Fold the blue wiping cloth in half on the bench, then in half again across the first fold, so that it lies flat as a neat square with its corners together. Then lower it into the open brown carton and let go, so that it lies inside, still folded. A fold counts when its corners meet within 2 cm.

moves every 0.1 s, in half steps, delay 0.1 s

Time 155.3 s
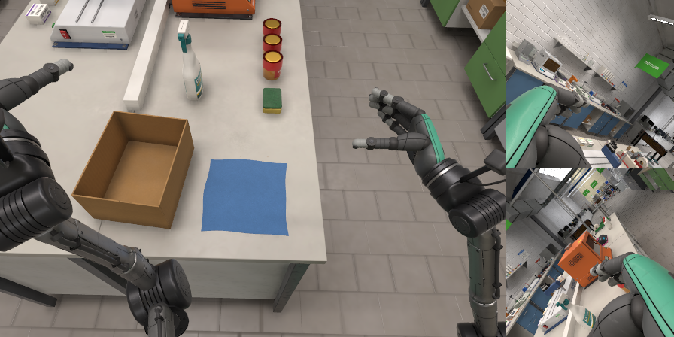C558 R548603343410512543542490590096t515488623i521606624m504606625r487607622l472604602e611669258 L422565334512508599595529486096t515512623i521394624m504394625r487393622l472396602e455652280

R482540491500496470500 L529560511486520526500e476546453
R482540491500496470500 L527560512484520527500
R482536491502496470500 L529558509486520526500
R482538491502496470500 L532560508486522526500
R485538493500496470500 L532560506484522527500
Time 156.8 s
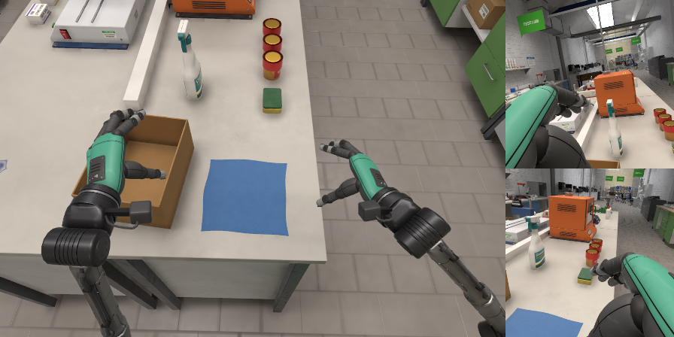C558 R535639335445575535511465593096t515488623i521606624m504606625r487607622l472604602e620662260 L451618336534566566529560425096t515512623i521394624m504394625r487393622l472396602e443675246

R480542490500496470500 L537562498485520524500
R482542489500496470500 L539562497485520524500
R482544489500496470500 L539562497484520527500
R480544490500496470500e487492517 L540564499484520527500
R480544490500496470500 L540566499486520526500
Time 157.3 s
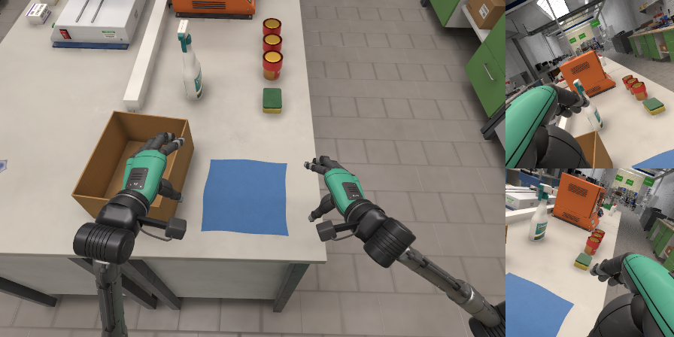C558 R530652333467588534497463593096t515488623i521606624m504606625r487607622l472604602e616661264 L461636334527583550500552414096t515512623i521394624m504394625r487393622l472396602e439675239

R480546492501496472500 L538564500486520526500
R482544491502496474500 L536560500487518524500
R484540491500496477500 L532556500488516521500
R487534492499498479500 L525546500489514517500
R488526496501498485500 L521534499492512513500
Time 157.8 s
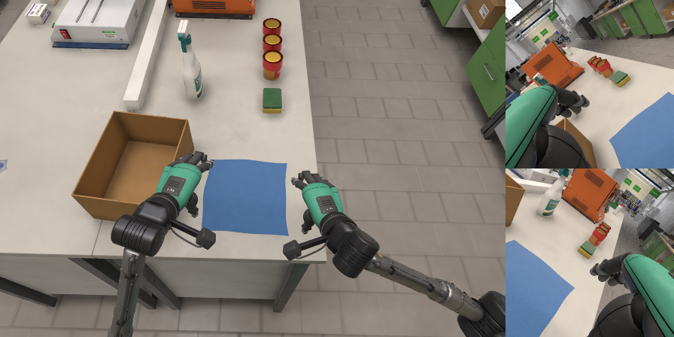C558 R526664330488593534485465592096t515488623i521606624m504606625r487607622l472604602e612660267 L470653334514593535475538411096t515512623i521394624m504394625r487393622l472396602e435674236

R493514498501498491500 L511520501
L504506501499502503500e505504502
hold
hold
hold
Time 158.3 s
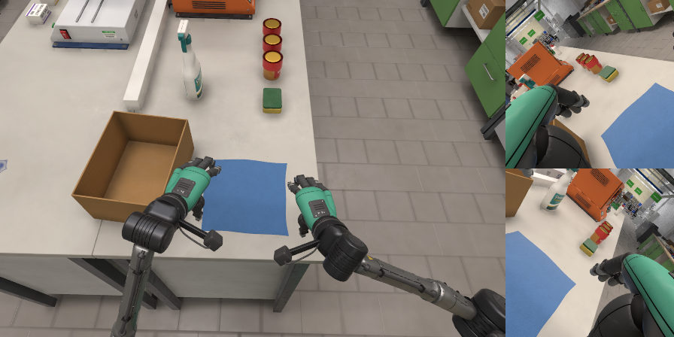C558 R525667330493594534482465592096t515488623i521606624m504606625r487607622l472604602e610660268 L472657334511594532469534411096t515512623i521394624m504394625r487393622l472396602e435674237

hold
hold
L500498500
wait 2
R496512495493500498500 L496518493492500503500
R492526488484500497500 L493538486485498505500
R486538484477498495500 L491556480479498505500
R483544481473498495500 L490568476473498507500
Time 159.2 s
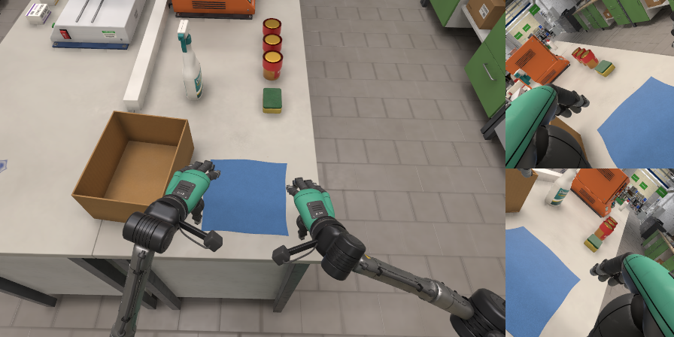C558 R524670329494596528482471594096t515488623i521606624m504606625r487607622l472604602e608661268 L471661332509596527469528409096t515512623i521394624m504394625r487393622l472396602e434673236

R482552479470498493500e475504507 L487580473470498510500
R481558477468498494500e475504507 L486588471468498511500
R485562480473498495500 L489590474474498509500
R488566485479498494500 L492586482481500506500
R493562492489498498500 L496572489489500504500
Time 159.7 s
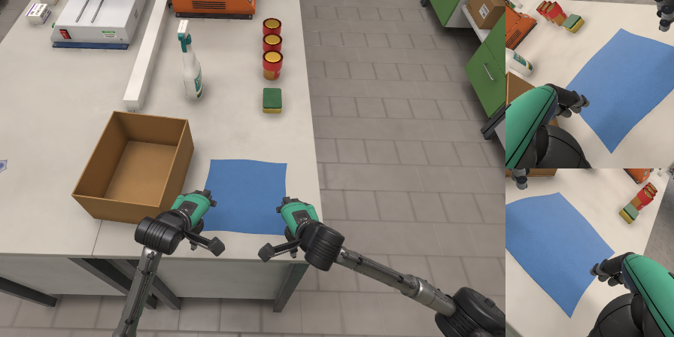C558 R520685322499600502479498598096t515488623i521606624m504606625r487607622l472604602e602663269 L468683324501600501470501405096t515512623i521394624m504394625r487393622l472396602e432674231

R496554495494498500500 L498558494494500502500
R499542496 L499544496496500501500
R499528498 L499530498
R500514500 L500514500
hold
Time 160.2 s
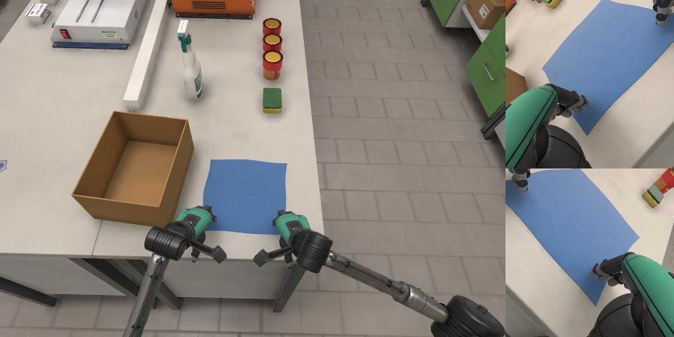C558 R519698320501600495478505597096t515488623i521606624m504606625r487607622l472604602e601666266 L467698322499600494470494405096t515512623i521394624m504394625r487393622l472396602e433675226

hold
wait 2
R500500500 L500500500
R500504500 L500504500
R500508500 L500510500
R500510500 L500510500
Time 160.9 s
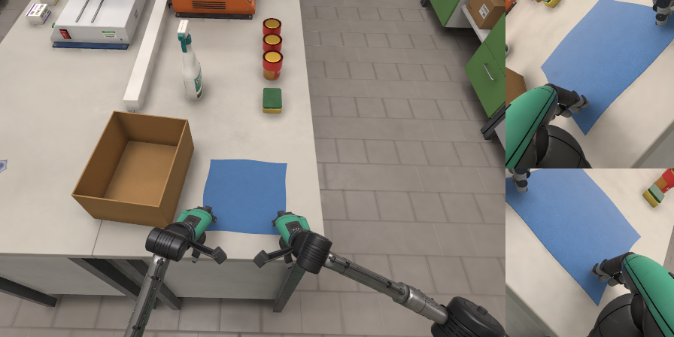C558 R519700320501600495478505597096t515488623i521606624m504606625r487607622l472604602e601667265 L467699322499600494470494405096t515512623i521394624m504394625r487393622l472396602e433675226

R500510500 L500510500
R500510500 L500510500
R500510500 L500510500
R499514498 L501512497
R500498500 L500498500
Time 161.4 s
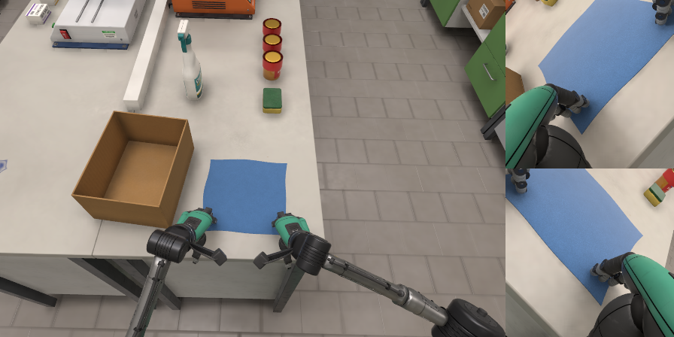C558 R519702321500600496478504598096t515488623i521606624m504606625r487607622l472604602e601667265 L467702322499600495470495405096t515512623i521394624m504394625r487393622l472396602e434675225

hold
hold
R500500500
hold
hold
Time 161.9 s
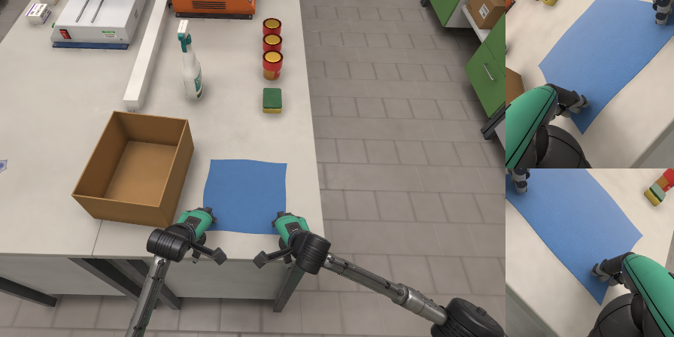C558 R519701321501600496478504597096t515488623i521606624m504606625r487607622l472604602e601667265 L467701322499600495470495405096t515512623i521394624m504394625r487393622l472396602e434675225

L501502497
L500506500
L500510500
L500500500500500500500
hold
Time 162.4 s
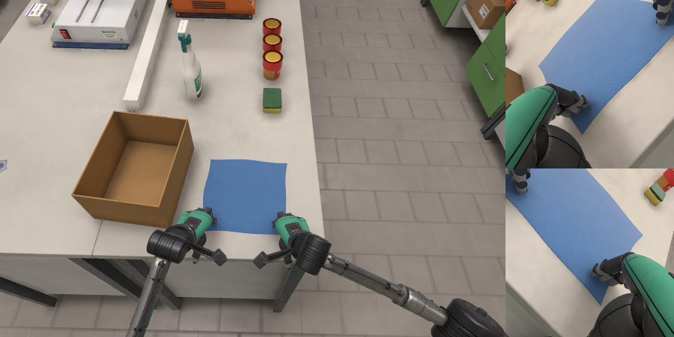C558 R519701320501600496478505597096t515488623i521606624m504607625r487607622l472604602e601667265 L467702322499600496470495405096t515512623i521394624m504393625r487393622l472396602e434675225

hold
L500500500
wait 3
R500502500 L500502500
R500506500 L500504500
R500510494503500501500 L500508494502500499500
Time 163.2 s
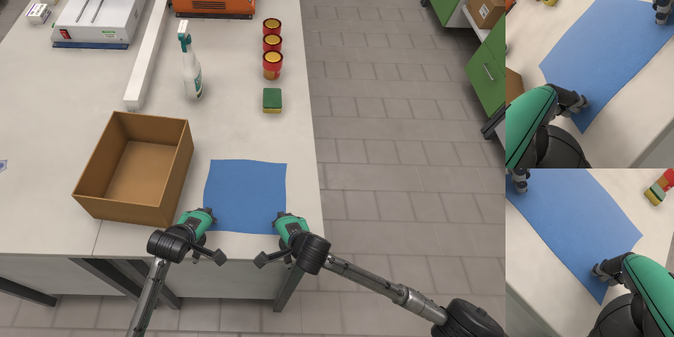C558 R519701321500600496478504597096t515488623i521606624m504606625r487607622l472604602e601667265 L467701322499600495470495405096t515512623i521394624m504394625r487393622l472396602e434675225

R501512485507500502500 L499508485506500498500
R500512475511500502500 L499510473511498496500
R500510464513500502500m501497501 L498510463515498495500m501503501
R500510451516498503500m501496501 L498510450518500496500
R501512442516498503500m501495501 L496512440516500497500m500504501
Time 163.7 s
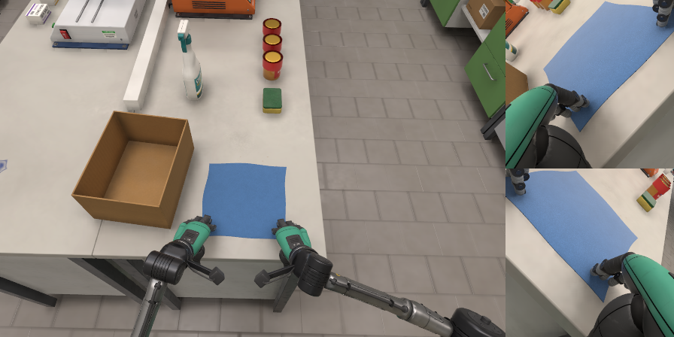C558 R519703315499600507478493597096t515488623i521606624m504609625r487607622l472604602e604670261 L467703316502600506471506405096t515512623i521394624m504392625r487393622l472396602e434675214

R500514439514500504500 L498512437516498497500m500504501
R500514443514500504500m500496501 L497514442513498495500
R500514451510498503500 L498512450509500497500
R501512460505498502500 L498512458504500499500m500504501
R500512470m500495502 L498510469m500505501
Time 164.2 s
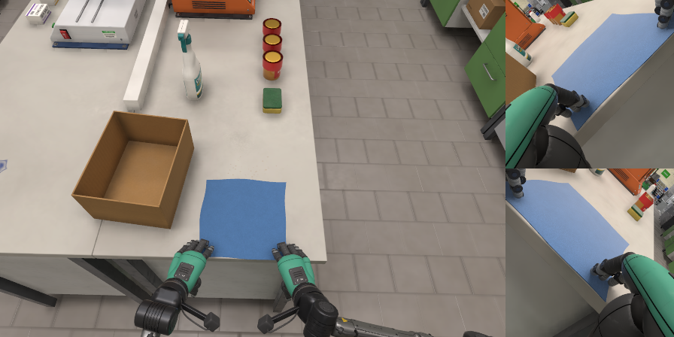C558 R519706301495598520477479595096t515488623i521606624m504608625r487607622l472604602e609674251 L467705302506598520472520406096t515512623i521394624m504392625r487393622l472396602e437670190

R499510479m500494502 L499510479498500501500
R500510487 L500510487m500507501
Rm500491502
R501504497 L499502496i500502501m501508502
R501496497i500498501m501490502 L499496498m501509502
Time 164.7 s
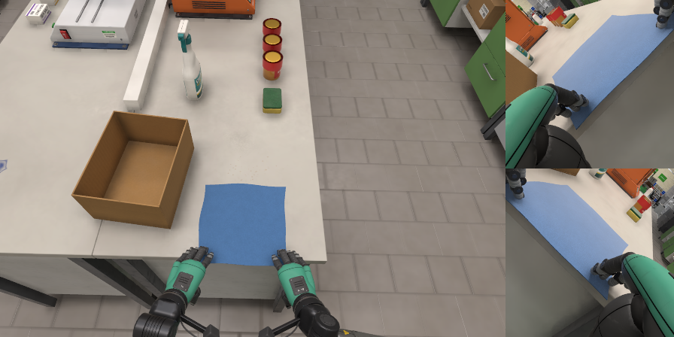C558 R518706298494597522477478595096t515488623i521607624m504610625r487607622l472604602e610675249 L467706298506598521472522407096t515512623i521393624m504391624r487393622l472396602e438667184

R500492500m501490502 L500492500
R499490503i500499500m500492501 L499490503
Ri500501500 L499492503
R500496500m500501499 Li500499500m500498500
Rm500506499 Lm500495499
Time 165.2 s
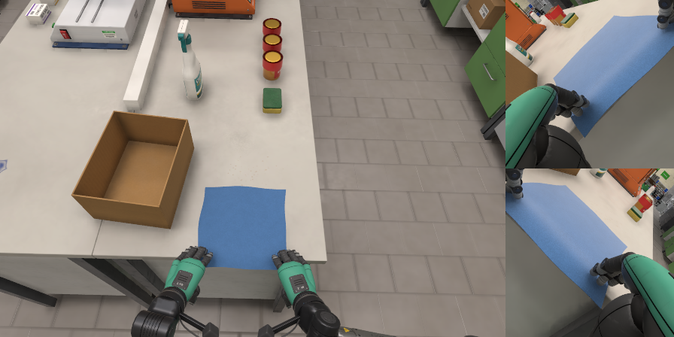C558 R518704298495598520477479595096t515488623i521606624m504599627r487607622l472604602e610675249 L466704298506598519472520406096t515512623i521395624m505399626r487393622l472396602e437667185

Rm500506499
Rm500504499 Lm500497499
L500498500
hold
hold
R498498501509500501500t500503501i500493501m500496500r500497500l500498501 L502500499509500497500t500497501i500504501m500504500r500503500l500502501
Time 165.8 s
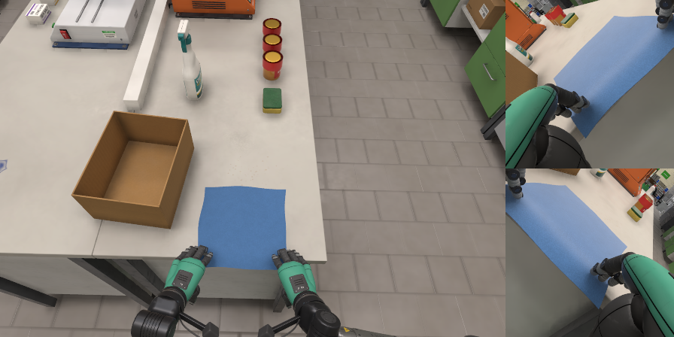C558 R518704298495598520477480595096t515488623i521606624m504606625r487607622l472604602e610674249 L467704298506598519472520406096t515512623i521395625m504394625r487393622l472396602e437667185

R497498503518500504500t500509501i500487501m500490500r500491500l500494503 L504498501518500496500t500491501i500509501m500509500r500509500l500506503
R498498505525500506500t500511501i500485501m500487500r500488500l500492504 L505498502523498494500t500489501i500510500m500513500r500512500l500508504
R496498506528502507500t500512500i500495500m500488500r500488500 L506498504529500492500t500488500i500508499m499512500r500512500
R494498508530502509500t500505500i500496500m500495500r500495500l500495502 L506500506531500492500t500496500i500498499m499501500r500506500l500505503
R492500509532500508500t500505500m500497500r500496500l501495502 L507502508533500491500t500484500i500506500m500504500r500504500l501505502
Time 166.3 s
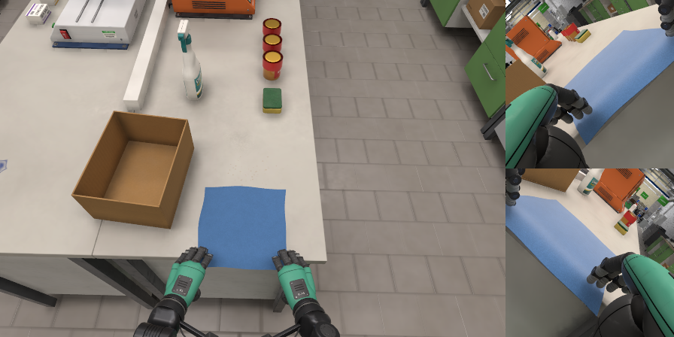C558 R517703299491593536479463590077t515500624i521591625m504592625r488594622l472597606e611675247 L468703300510593535473537411078t515500624i521408626m504407625r488406622l472403606e440664179

R494502513534500507500t500508500i500495500m500498500e504500494 L508504510535500490500t500496500i500501500m500501500l501502501
R493504517534500507500t500502500i500499500l500498501 L509504514533500491500t500486500i500508501m500506500l500502501
R491506529530500509500i500501500l500499501 L509506526531498492500t500505500i500501500m500502500r500501500
R492506539525498506500 L509504539526498491500
R497494546516500503500 L507494544515500495500i500498499m500499500
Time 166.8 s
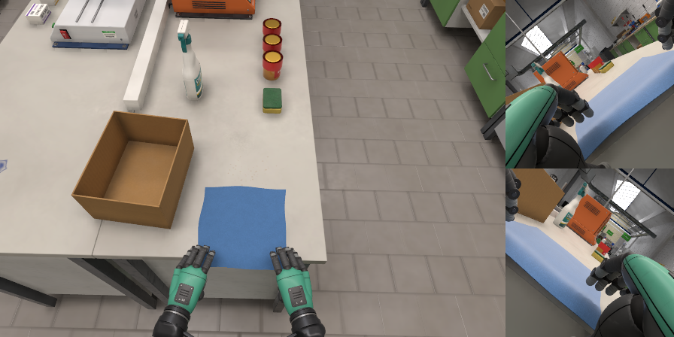C558 R515703305485577563482436575068t515506624i521588625m504589625r488590622l472592608e611676245 L470704304517577562478564426061t515488625i521413626m504412625r488410622l472409608e435661179

R499484540505500502500 L503484541
R500478525 L502478525
R502476512 L499476511
R501482504 L499482503
L500494500
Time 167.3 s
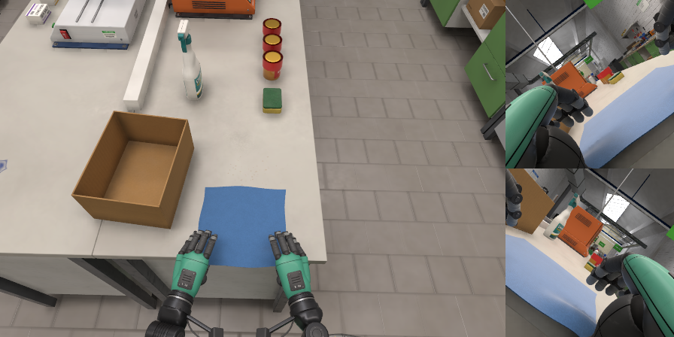C558 R515699314484572568483430570069t515505624i521589625m504589625r488590622l473590609e611675248 L471700313519572567480569431069t515495625i521411625m504411625r488410622l472409609e435666185

hold
hold
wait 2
R501502496t500505500i500495500m500495500r500495500l500496500 L499500496t500496500i500506500m500505500r500505500l500505501
R502504493l500496500 L498502494
R502504493t500505500i500495500m500495500r500495500l499498500e503498503 L498504494t500496500i500506500m500505500r500505500l500504500
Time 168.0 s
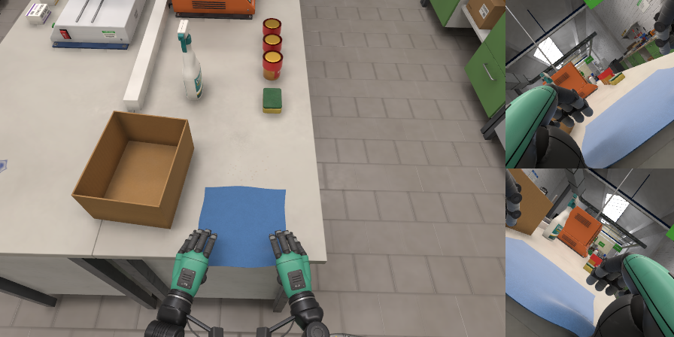C558 R515699314484572568483430570067t515506624i521588625m504588625r488589622l473588610e611675248 L471699313519572567480569431067t515495625i521413625m504412625r488412622l472411609e435666185

R502504493t500504500i500495500m500495500r500495500l499502499 L498506494t500496500i500505500m500505500r500505500l500504500
R502504493t500504500i500495500m500495500r500495500l499503498 L497506492i500505500m500505500r500505500
R501504491t500504500i500495500m500495500r500495500l499504498 L499504492t500496500i500505500m500505500r500505500l500504500
R501504491t500504500i500495500m500495500r500495500l499508498 L499504492t500496500i500505500m500505500r500505500l500504500
R502504493t500504500i500495500m500495500r500495500 L497504492t500496500i500505500m500505500r500505500
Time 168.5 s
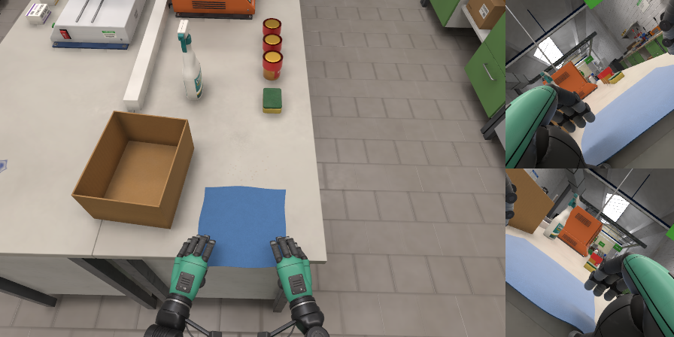C558 R515700312484572568483431570052t515513624i521579625m504579625r488580622l473582611e611675248 L471700311519572567480569431052t515489625i521422625m504421625r488420622l472418610e434664184

R502506493t500504500i500495500m500495500r500495500 L498504494t500496500i500504500m500505500r500505500l500504500
R502506493t500504500i500495500m500495500r500495500 L498504494t500496500i500504500m500505500r500505500
R504504492t500504500i500495500m500495500r500495500 L497506492t500495500i500504500m500505500r500505500l500504500
R504504492t500504500i500495500m500495500r500495500 L497504492t500495500i500504500m500505500r500505500l500504500
R502504493t500504500i500495500m500495500r500495500 L497504492t500495500i500504500m500505500r500505500l500504500
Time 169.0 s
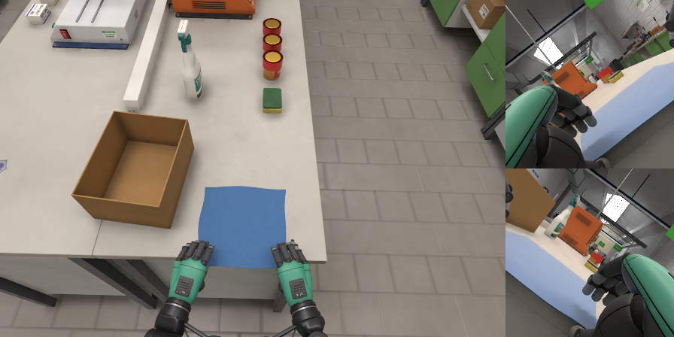C558 R516702309484572568483431570038t515519624i521571625m504571625r488572622l472590609e612675246 L470702309519572567480569431038t515482625i521429625m504429625r488428622l472424610e433662183

R502504493t500504500i500495500m500495500r500495500 L498504494t500495500i500504500m500505500r500505500l500504500
R502504493t500504500i500495500m500495500r500495500 L498504494t500495500i500504500m500505500r500505500l500504500
R502504493t499504500i500495500m500495500r500495500 L500504494t500495500i501504500m500505500r500505500l500505500
Rt499504500i500495500m500495500r500495500 Lt500494500i501504500m500505500r500505500l500505500
Rt500504500i500495500m500495500r500495500 L499502498t500494500i500504500m500505500r500505500l500506500
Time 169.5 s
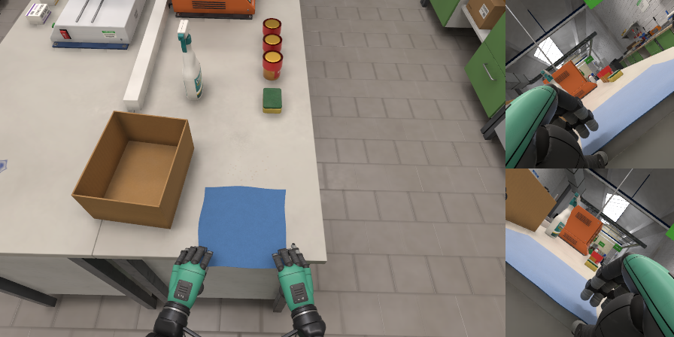C558 R516703307484572568483431570024t515525624i521563625m504563625r488564622l472590609e612675245 L470703307519572567480569431024t515475625i521435625m504437625r488436622l472431610e432661182

Rt500505500i500495500m500495500r500495500 Lt500494500i500504500m500505500r500505500l500506500
Rt500505500i500494500m499495500r500495500 Lt500494500i500504500m500505500r500505500l500506500
R500500500t500504500i500494500m499495500r500495500 L500498500t499494500i500504500m500505500r500505500l500506500
Rt500504500i500494500m500495500r500495500 Lt499494500i500505500m500505500r500505500l500506500
Rt500504500i500494499m500495500r500494500 Lt500494500i500505500m500505500r500505500l500506500
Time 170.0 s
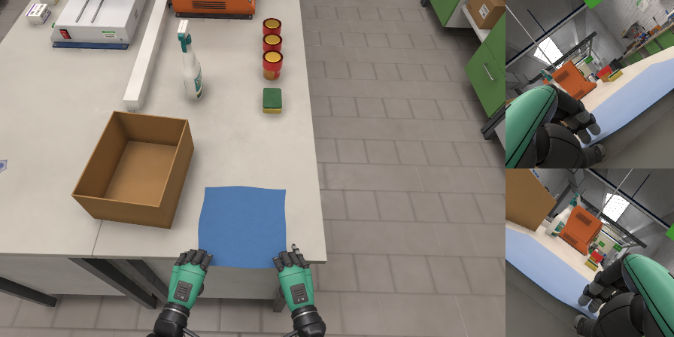C558 R516703307484572568483431570009t515532624i521555626m504555625r488556622l472590609e612675245 L470703307519572567480569431007t515465625i521442625m504445625r488444622l472440610e432661182

Rt500505500i500493499m500495500r500494500 Lt500494500i500505500m500506500r500505500l501506500
Rt500506500m500494500r500494500 Lt500492499i500506500m500507499r500505500l501506500
Rt500507499i500497499 Li500507499m500503499r500504500l500505499
Rt500506499i500496499m500498499 Lt500495498i500508498
Rt500511497i499493498m501497498 L500502500500500500500t501489497i499506498m501505498
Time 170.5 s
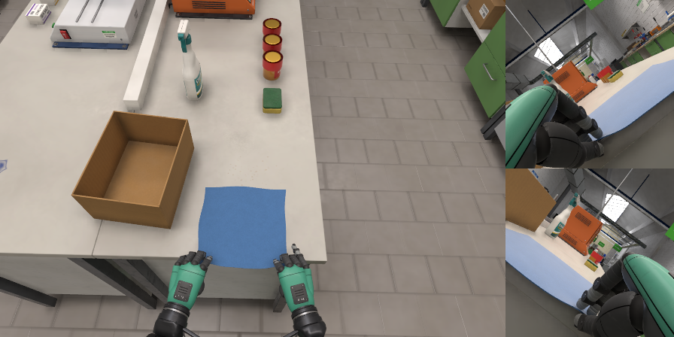C558 R516703307484572568483430570002t515533626i521551626m504549627r488548622l472590609e612675245 L470703307519572567480569431002t514464626i522446627m503448627r488451622l472450610e432661182

R501500502t501516495i499491496m501496497 L501500502498500501500t501484495i498508497m501506497
R500488506493500498500t501517494i499490496m501495497 L500490506492500503500t502480493i498509496m500507497
R500476513486500496500t501516495m500495498 L500478513486500503500t502480494i499508497m500506497
R501468521481500494500 L500468519480500505500
R501460527477500493500e496486531 L500460525477500506500
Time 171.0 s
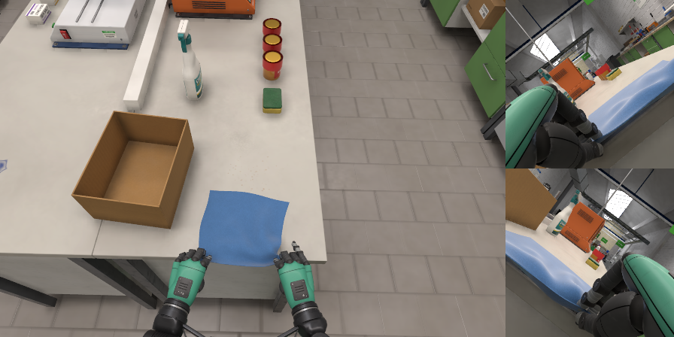C558 R516700308484575564482434573000t515535625i522549625m504547625r488547622l472590609e612675246 L470700309518575563479566428000t513463626i521450626m503449627r488453622l472451609e434663182

R500454532472500493500e491482541 L500454532475500507500
R500454538471500491500 L502454537471500508500e528554564
R500456542471500491500 L502456542469500508500e511548589
R500458542470500493500 L502458544471500508500
R501464540473500495500 L502464542475500507500
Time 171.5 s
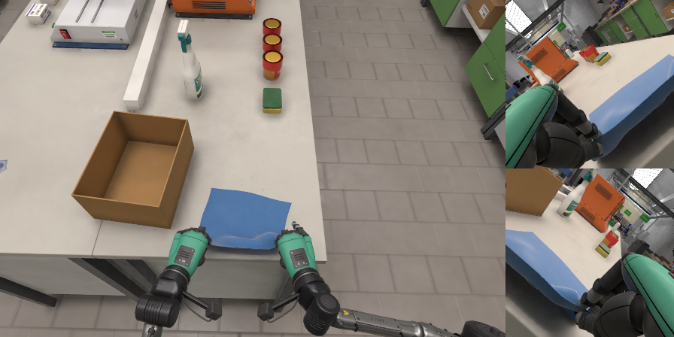C558 R516689317490590544479455587000t515535625i522549625m504546625r488547622l472590609e609671257 L470689317513590542475544414000t514463626i521450625m503448627r488453622l472451609e442675195

R502470535477500493500 L502470535477500506500
R500476530482500496500 L501476529481500506500
R499482522488500496500 L501482521487500505500
R501490510493500498500 L499490511
L501496502498500501500
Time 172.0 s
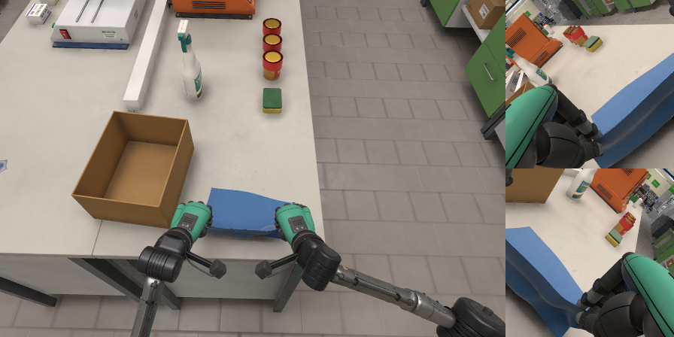C558 R517682325495597525478475594000t515535625i522549625m504546625r488547622l472590609e603666265 L470682325507597524473525407000t514463626i521450625m503448627r488453622l472451609e437677218

hold
hold
hold
hold
R499496498497504499500 L500496506498504501500
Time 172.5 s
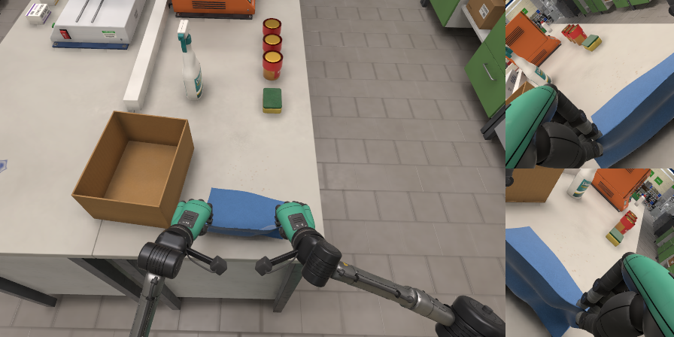C558 R517682326494597524478476594000t515535625i522549625m504546625r488547622l472590609e603666266 L470682325507597523473524407000t514463626i521450625m503448627r488453622l472451609e437677219

R498490494495508498500 L499492511494510502500
R496486493493512498500 L499488515492512503500
R495484491491514499500 L500486517491514503500
R495484491489514499500 L501486516491514503500
R497486491491512499500 L501486515493514504500
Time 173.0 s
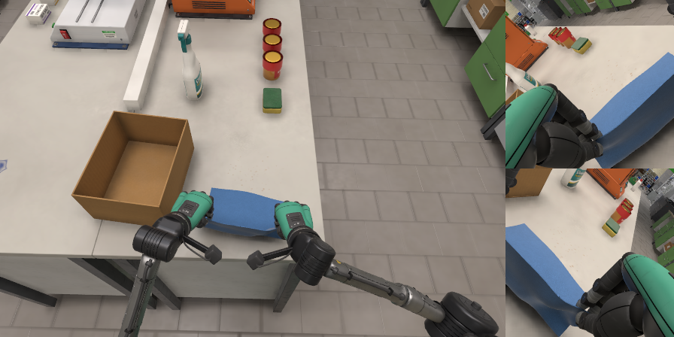C558 R516679324497598518487482597000t515535625i522549625m504546625r488547622l472590609e598666267 L470680329506598516464517409000t514463626i521450625m503448627r488453622l472451609e434675227

R497486492493510498500 L500490513492512503500
R498488494493508498500 L499490509494508502500
L499494504
R499498498499502498500
hold
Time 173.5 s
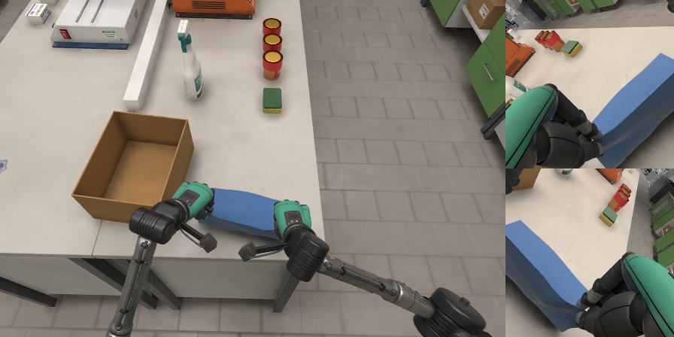C558 R515676322499599512494488599000t515535625i522549625m504546625r488547622l472590609e592665269 L470678331505599511456512411000t514463626i521450625m503448627r488453622l472451609e432672235

R501500497500500500500
hold
R500500500
L500500500
L500502500
hold
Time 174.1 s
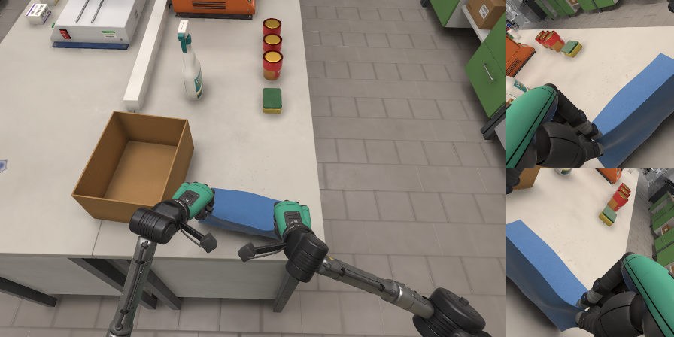C558 R515676322499599513494487599000t515535625i522549625m504546625r488547622l472590609e592665269 L470678331505599511457512411000t514463626i521450625m503448627r488453622l472451609e432672235

hold
hold
R504504511496500499500e503492508 L504502511494500502500
R505510526489500499500 L507508525491500503500
R507516538485498499500 L509512537487500506500
R507520546483498500500 L509516544486500507500
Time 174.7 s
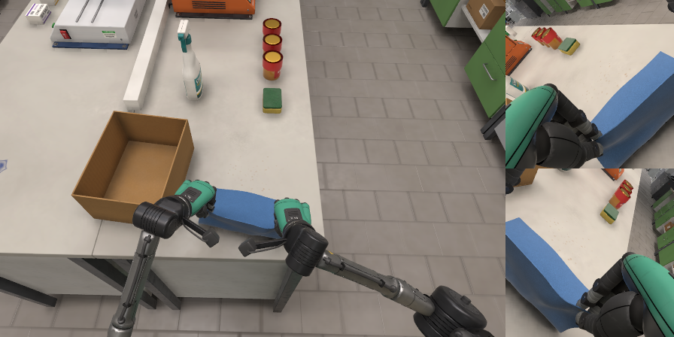C558 R516677324500600509494491599000t515535625i522549625m504546625r488547622l472590609e592664271 L471679333504600508456509410000t514463626i521450625m503448627r488453622l472451609e432671239

R509526552482498498500 L511520549484500508500
R511530556482500498500 L512528553484500508500
R511534556483500500500 L512534553484500510500
R511540551485500499500 L511538551486500509500
R509542545487500500500 L510540543489500506500
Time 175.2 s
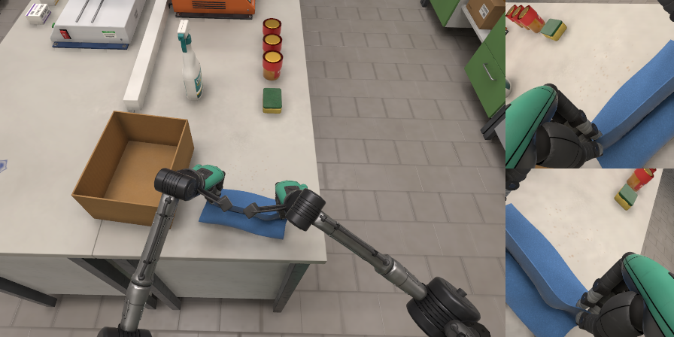C558 R518685337501600491493509599000t515535625i522549625m504546625r488547622l472590609e588661274 L473686346496600492457491410000t514463626i521450625m503448627r488453622l472451609e438667256

R507540538491500499500 L508540535493498504500
R505538526496500499500 L505538526497500503500
R504532518498500501500 L503532516498500501500
R503526509 L501524508
R502518506500500500500i499492497 L499516504
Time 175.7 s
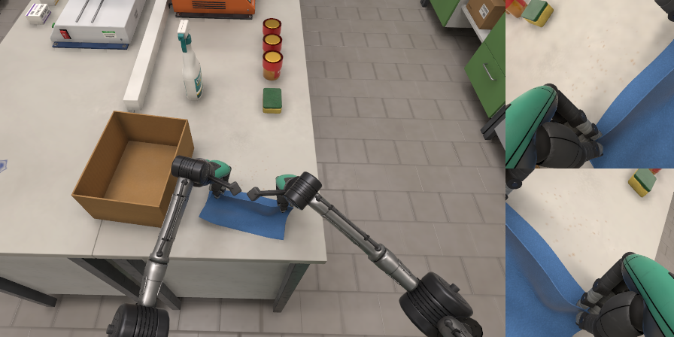C558 R520696346501599483493517598000t514535625i522548625m504546625r488547622l472590609e584659275 L475696355493598484457482411000t514463626i521450625m503448627r488453622l472451609e444665264

L501508502
R500502500
L500500500
hold
Ri498493497 Li500505498
Rt501509497i498499499m500503500r499505500l500495501 Lt502488496i500498500m501501498r499495500l499495501
Rt500498499i500511502m500511501r499512500l500488502 Lt501502498i500490501m500490500r499487500l499487501
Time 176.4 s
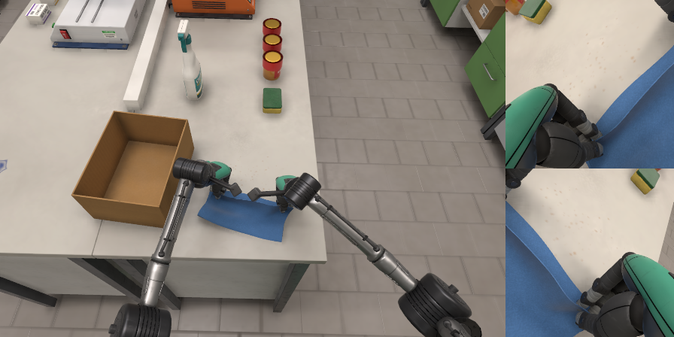C558 R520698347501599483493517598000t515535625i522548625m504546625r488547622l472590609e584659275 L475699356493599484457483411000t514463626i521450625m503448627r488453622l472451609e445665264

Rt501490499i500519501m500520500r499522502l501484500 Lt501511498i500483500m500485499r499480500l500481501
Rt501489500i500516500m500515500r500516500l501490499 Lt501514499i500484499m500487499r500484500l501486500
Ri500513498m500511499l500496499 Lm500491499r501491500
Rt500497500m500505500r501503499l500497499 Lt500504500i500496500r501496500l501495499
Rl500498500
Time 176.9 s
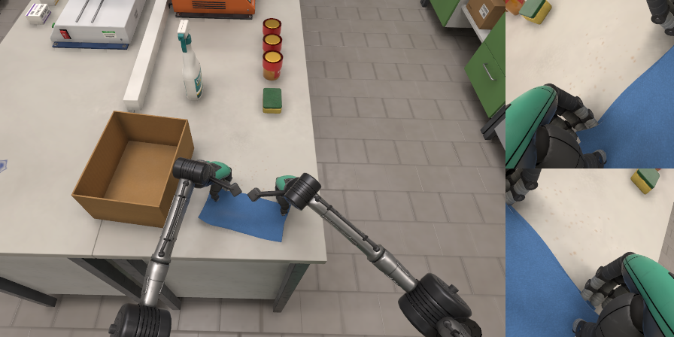C558 R520698347501599483493517598025t515525625i521565625m504566625r487567622l473574609e584659275 L475699356493599484457483411027t515474624i521432626m504433625r487432622l472432610e445665264

Ri500501500
hold
hold
hold
R503486516t500494500i500505500m500506500r500506500l500505500 L503486516t500506500i500494500m500495500r500495500l500495500
R506472530t500489500i500511500m500512500r500511500l500510500 L508472529t500511500i500489500m500489500r500489500l500489500
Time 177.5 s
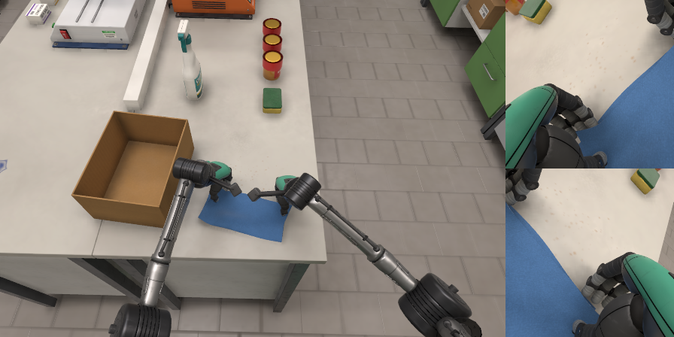C558 R520698347501599483493517598030t515525624i521569625m504569625r488569622l473572609e584659275 L475699356493598484457483411030t515476624i521431626m504431625r488430622l473428609e445665264

R507450527t500484500i500515500m500515500r500515500l500515500 L509452526500502500500t500516500i500484500m500485500r500485500l500485500
R507434514504500501500t500483500i500517500m500517500r500517500l500515499 L505438513502508499500t500517500i500483500m500483500r500483500l500485499
R509428497511500501500t500482500i500517500m500517500r500517500l500514496e522484509 L503438490507518496500t500518500i500483500m500483500r500483500l500486497
R513436483517500500500t500483500i500517500m500517500r500515499l500512495 L503452472510526492500t500516500i500487500m500483500r500486499l500487495
R514446478520500502500t500485498i499512499m500515499r500512499l499513494 L504468463510530492500t500515499i500487499m501485500r500488499l500489494
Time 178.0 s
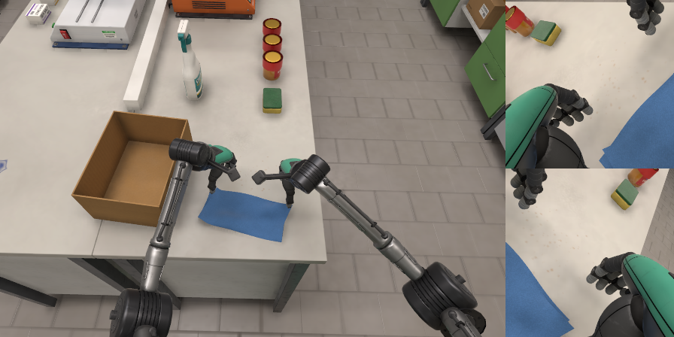C558 R522683351501599489493512599080t515500625i521595626m504594626r488594622l473593608e585654279 L476685359494599488449487415080t515500624i521405626m503406625r487405622l472405607e446660269

R513458476518500502500t500491498i500507499r500508500l499510495 L505476465510532492500i500491499r500492500
R518464479517500500500i500503499r500506500 L504482469510532492500m500496500r500494500
R523468480517500500500 L505484471508532491500r500497500
R528470478518500502500r500502500 L507486470508532491500
R537472477518500502500 L509488471508532491500r500499500
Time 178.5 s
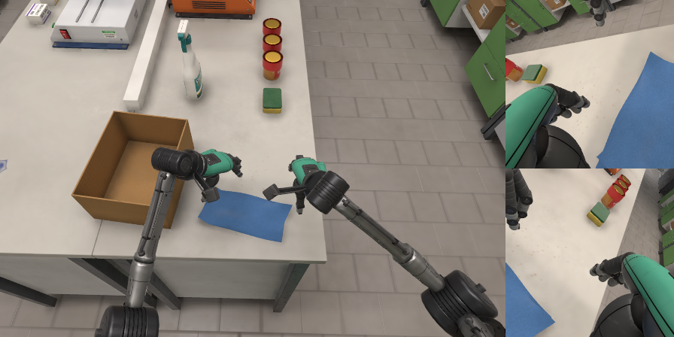C558 R527672346500600507493493600096t515488623i521605624m504606625r488606622l472604602e595657276 L478679350499600498425499434096t515512623i521396625m504394626r487394622l473399604e440662263

R549476477517500500500 L511488477508532491500
R562482479517500500500 L515490482506532492500
R577490478515500501500 L519494487504532492500
R588496478515500501500e590500448 L523496492503532490500
R592498477513498502500 L523500494503532490500
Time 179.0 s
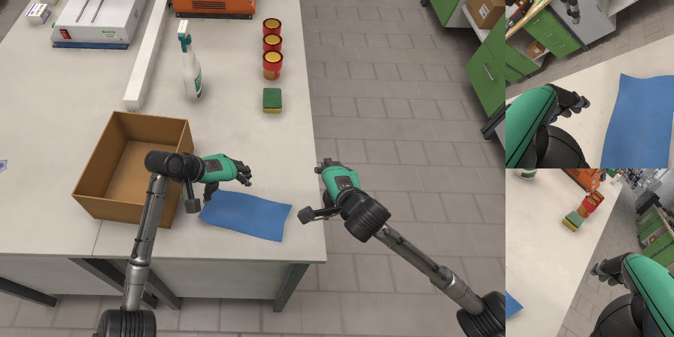C558 R544667340498597524493476597096t515488623i521606624m504606625r488607622l472604602e611660267 L482677345508600503409509460096t515512623i521396625m504394626r487393622l473399604e439663262

R590500473511498501500 L524504496502534493500
R586502473511498501500 L522508497502534495500
R582502474511498501500 L522510497501532496500
R576502474511498501500 L522510497501532496500
R568504477509496501500 L520510497501530497500
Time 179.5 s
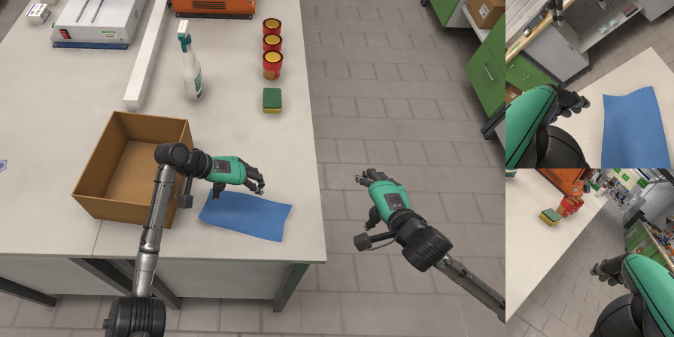C558 R567667333497594535491465593096t515488623i521606624m504606625r488607622l472604602e635656248 L489679344515599501402515491096t515512623i521396625m504394626r487393622l473399604e443661267

R557504481507496502500 L516510497501524497500
R545502484504498501500e544448455 L512508498499520498500
R532502487504500501500 L508506499500514500500
R521502493 L506504498500508500500
R511500494 L504502499499504498500
